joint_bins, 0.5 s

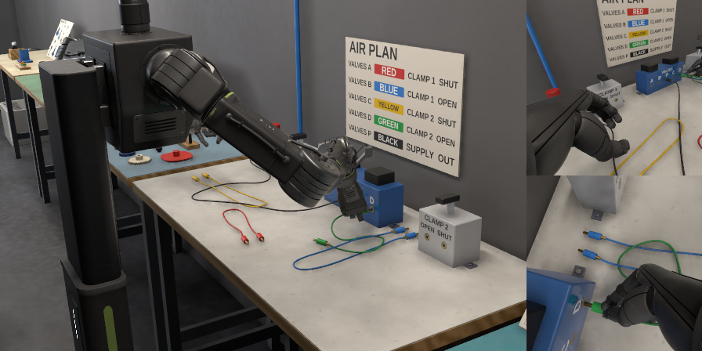R joints 41 35 -64 94 36 -73 169, 547 -125 54, 51 57 -64, -10 -70 -70, 0, tips 12 32 105, 20 36 103, 5 48 108, -9 35 51, -18 34 46. L joints 101 105 -134 107 154 -30 -55, 362 380 152, 4 -59 -81, -97 17 -17, 24, tips 13 -21 104, 20 -58 105, 6 -58 105, -8 -34 55, -18 -33 50. Torso joints 859. Base. Camera -376 -1428 688, 42 85 -32, 89 -46 -5

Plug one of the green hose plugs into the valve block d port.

129 137 129 136 164 118 97 0 128 128 128 128 128 128 128 128 128 128 128 128 128 128 128 128 129 128 128 128 128 128 77 128 128 128 128 128 128 128 128 128 128 128 128 128 128 128 128 128 128 128
